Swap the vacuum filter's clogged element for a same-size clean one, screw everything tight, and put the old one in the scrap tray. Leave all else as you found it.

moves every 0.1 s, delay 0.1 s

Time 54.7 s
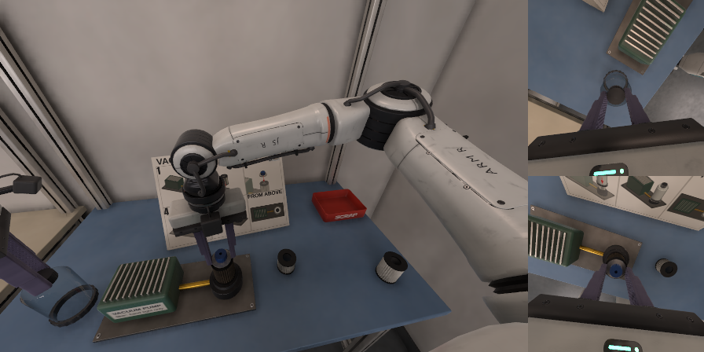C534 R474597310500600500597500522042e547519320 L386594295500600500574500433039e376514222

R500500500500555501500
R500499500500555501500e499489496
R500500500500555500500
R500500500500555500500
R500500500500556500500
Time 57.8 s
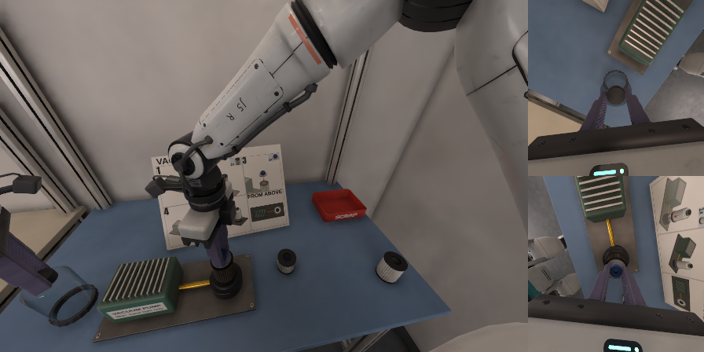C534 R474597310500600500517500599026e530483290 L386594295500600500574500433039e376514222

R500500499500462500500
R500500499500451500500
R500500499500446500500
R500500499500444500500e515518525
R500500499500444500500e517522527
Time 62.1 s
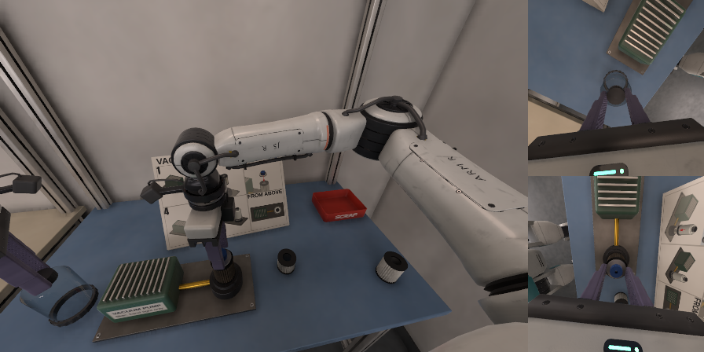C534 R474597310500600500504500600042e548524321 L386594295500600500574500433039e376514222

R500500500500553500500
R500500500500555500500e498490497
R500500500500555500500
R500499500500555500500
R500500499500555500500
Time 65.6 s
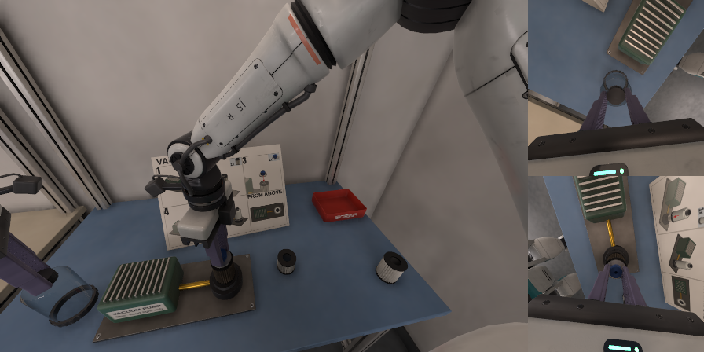C534 R474597310500600500517500599027e530483290 L386594295500600500574500433039e376514222

R501500499500500500500
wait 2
R501500499500481500500
R501500499500461500500
R501500499500450500500
R501500499500446500500
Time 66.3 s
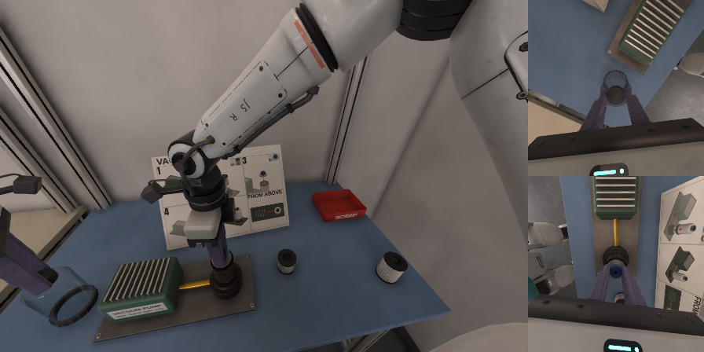C534 R474597310500600500490500599027e532484293 L386594295500600500574500433039e376514222

R501500499500444500500e516518524
R501500499500444500500e517522526
R501500500500444500500
R500500500500444500500
R500500500500444500500
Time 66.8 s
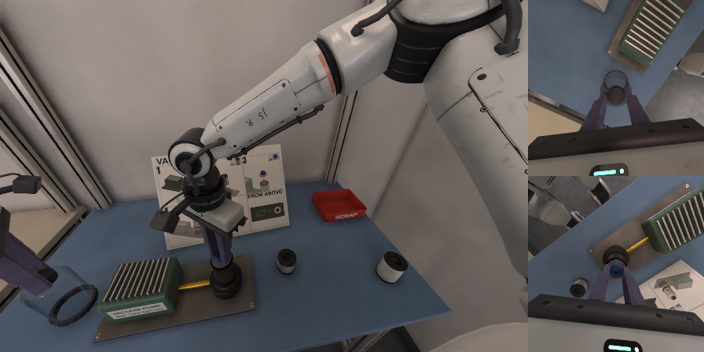C534 R474597309500600500410500543027e540493305 L386594295500600500574500433039e376514222

R500500500500444500500
R500500500500444500500
R500500500500445500500
R500500500500445500500e504513508
R500500500500445500500
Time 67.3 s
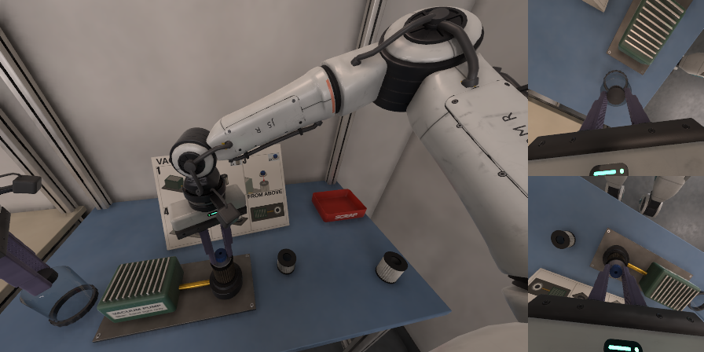C534 R474597310500600500418500443027e544502312 L386594295500600500574500433039e376514222

R500500500500444500500
R500500500500444500500
R500500500500445500500e502511506
R500500499500445500500
R500500499500445500500
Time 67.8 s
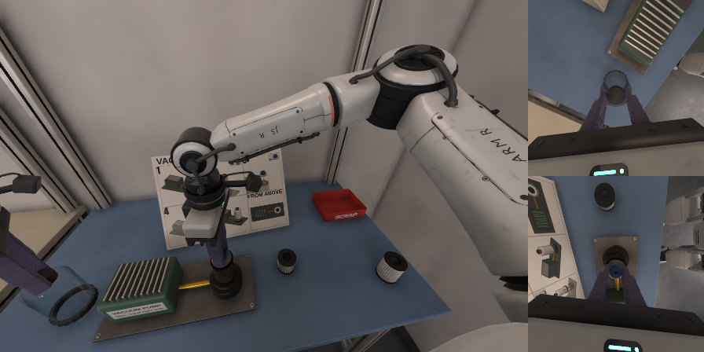C534 R474597310500600500508500400027e546509316 L386594295500600500574500433039e376514222

R500500499500445500500
R500500499500444500500e502510504
R500500499500444500500
R500500499500445500500
R500500499500445500500e501508503
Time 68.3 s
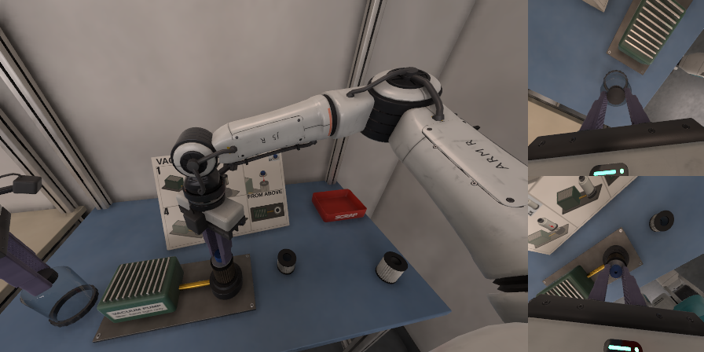C534 R474597310500600500590500457027e547516319 L386594295500600500574500433039e376514222

R500500499500444500500
R500500499500444500500
R500500499500445500500e501507502
R500500499500445500500
R500500499500444500500
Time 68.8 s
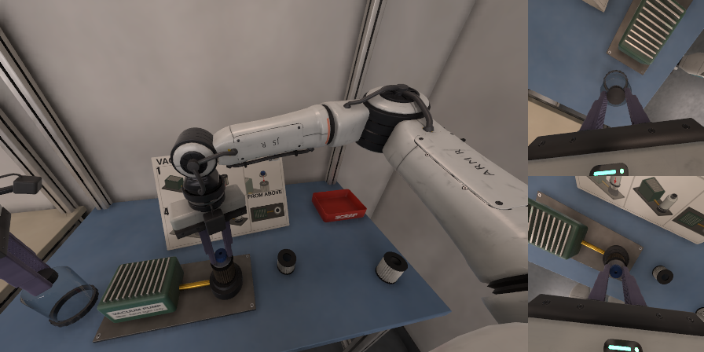C534 R474597310500600500583500556027e548520320 L386594295500600500574500433039e376514222

R501500499500445500500
R501500500500449500500e501504501
R500500500500456500500
R500499500500473500500
R500497500
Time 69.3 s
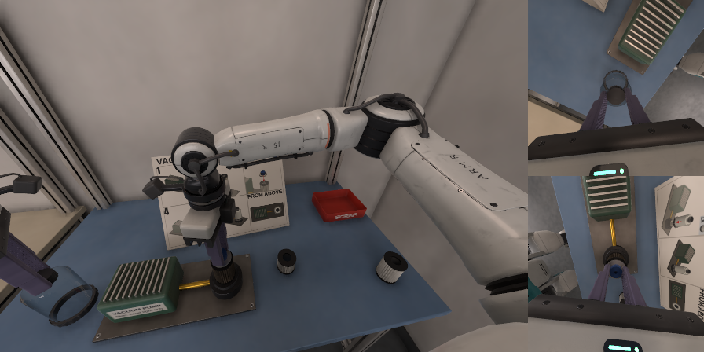C534 R474597310500600500501500600027e548524321 L386594295500600500574500433039e376514222

hold
hold
hold
R500495500
R502490500500501500500
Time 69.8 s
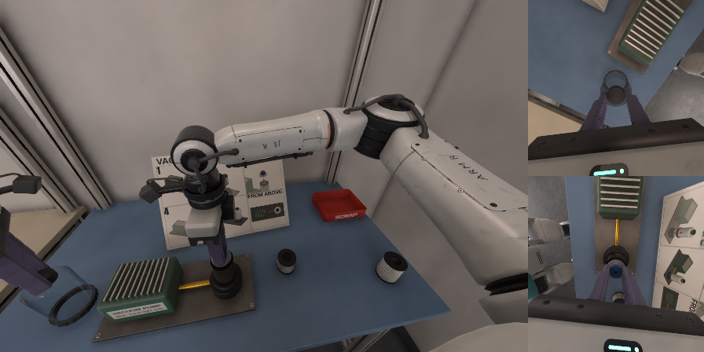C534 R474596310500600500493500600027e548524321 L386594295500600500574500433039e376514222

R510487503500508500500
R521488506500517500500
R534494510500527500500
R544501512499534499500
R549507513499535499500e548500496
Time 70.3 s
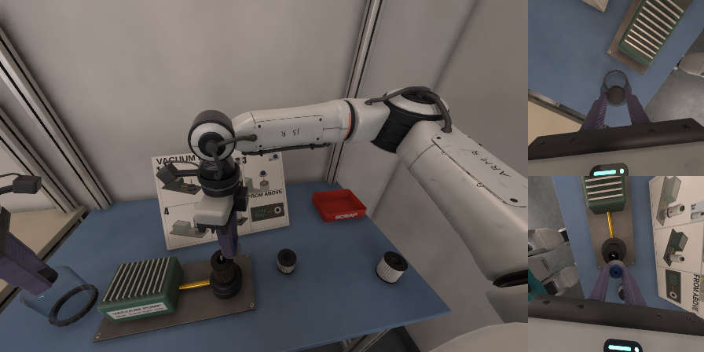C534 R483591312499600501518499598027e558521321 L386594295500600500574500433039e376514222

R549510514500532499500e549502493
R548513514500527499500e548508491
R548516513500523499500e546511488
R547517513500521500500e544512485
R546516513500520500500e543511482
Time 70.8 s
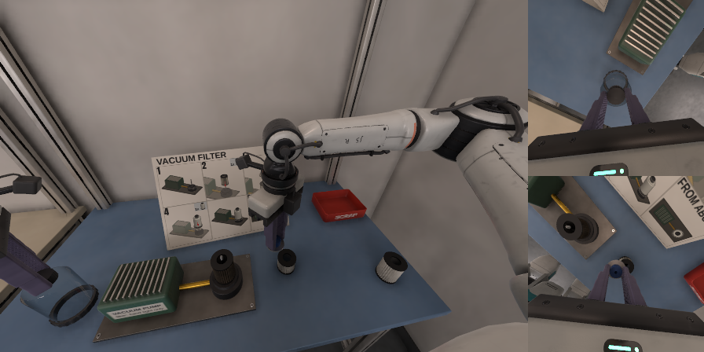C534 R509597319500600500568500574027e584524316 L386594295500600500574500433039e376514222

R547517513500520499500
R547517513500520499500
R546518513500520499500
R544519512500520499500
R535524510500520499500
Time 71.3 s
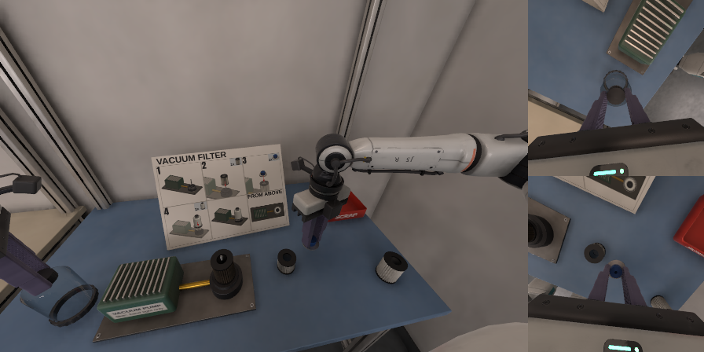C534 R534606326499600500590500543027e606532305 L386594295500600500574500433039e376514222

R524528507500519500500
R513527504500515500500
R505520502501510500500
R501511501501505499500
R500503500500502500500
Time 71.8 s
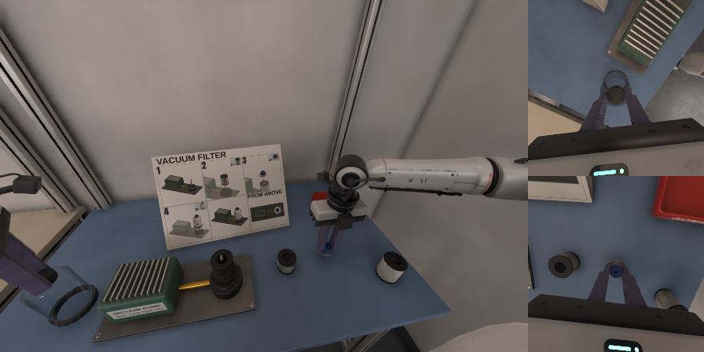C534 R546619330500600500599500514027e613538299 L386594295500600500574500433039e376514222

R500500500
hold
R500501500
R500504500
R500509500
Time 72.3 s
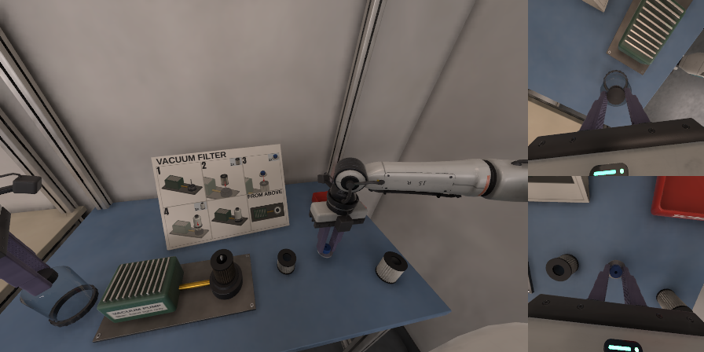C534 R546620330500600500599500512027e613538299 L386594295500600500574500433039e376514222

R500514499
R500516500
R500512500e496500503
R499507500500500500533
hold
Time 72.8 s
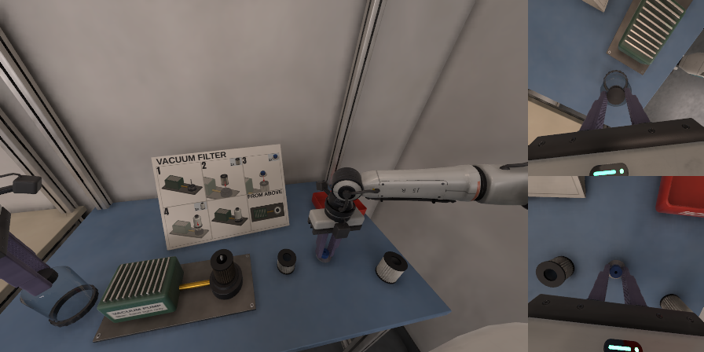C534 R546627329500600500599500512027e612539300 L386594295500600500574500433039e376514222

hold
R501500500
hold
hold
hold
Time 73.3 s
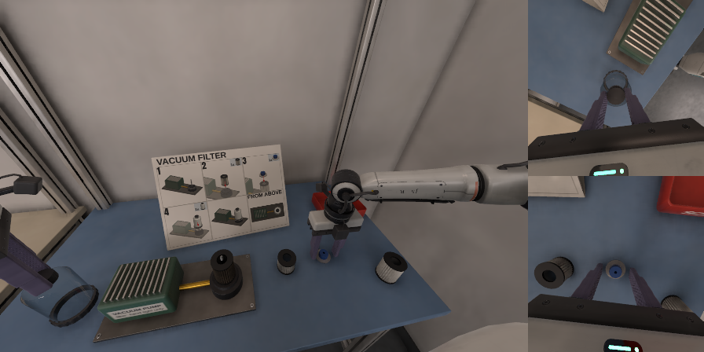C534 R546628330500600500599500512060e612539300 L386594295500600500574500433039e376514222

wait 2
R500492500
R498482499500499500525
R492469498500496500500
R486460496500493500500
R480456494500490500500
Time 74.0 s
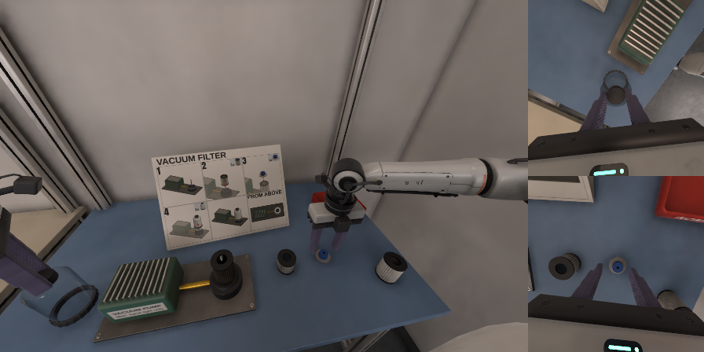C534 R544618329500600500599500516068e612538300 L386594295500600500574500433039e375514222

R477457493500488500500e485481511
R473461492500488500500e480480514
R470466491499489500500
R464476490499489500500
R458486489500489500500
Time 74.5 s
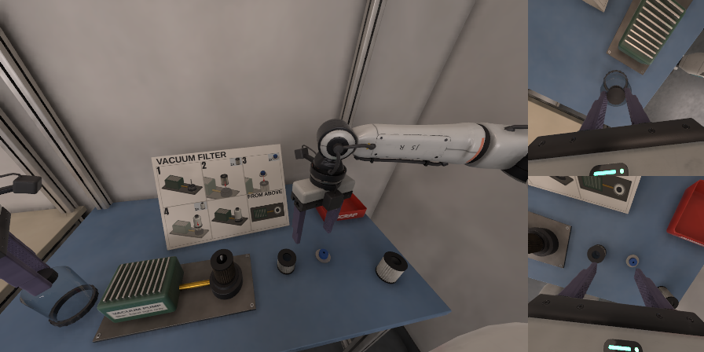C534 R527596324500600500592500538085e601527308 L386594295500600500574500433039e375514222

R454493487500490500500
R452497486500491500500
R451499486500491500500e453489517
R451499486500491501500e452490513
R450499487500491501500e452493510
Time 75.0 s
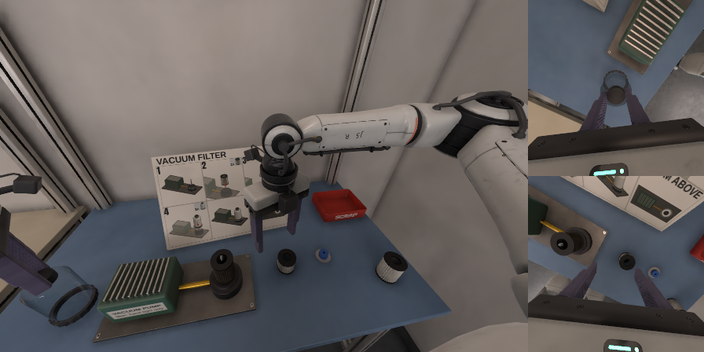C534 R504594318501600500585499553085e581522317 L386594295500600500574500433039e376514222

R450499487500490501500
R452500486500490501500
R456503487500492501500
R466510491500494501500
R477518494500495501500
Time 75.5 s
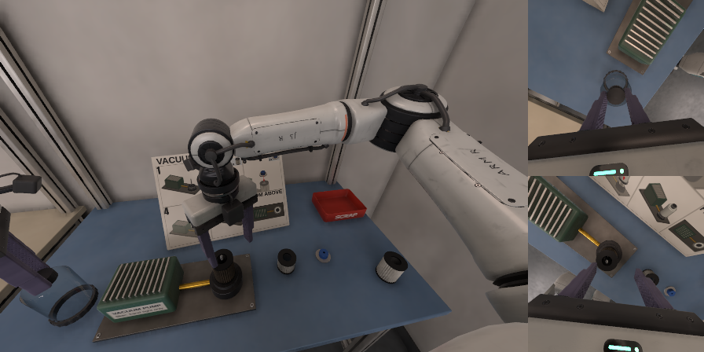C534 R478594311501600500575499566085e554520321 L386594295500600500574500433039e376514222

R489525497
R496526499
R499519500
R500511500500500500460e500503501
R501504500500500500460e500499500
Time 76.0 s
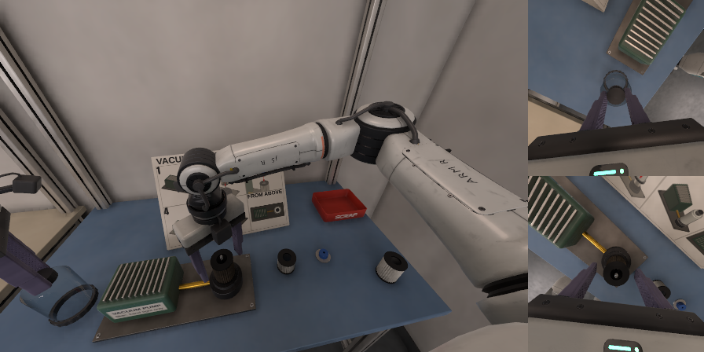C534 R474606310500600500573500568085e547526321 L386594295500600500574500433039e376514222

R500501500500500500460e501499500
R500500500e501499500
hold
R500500500500500500460
R500500500500500500460
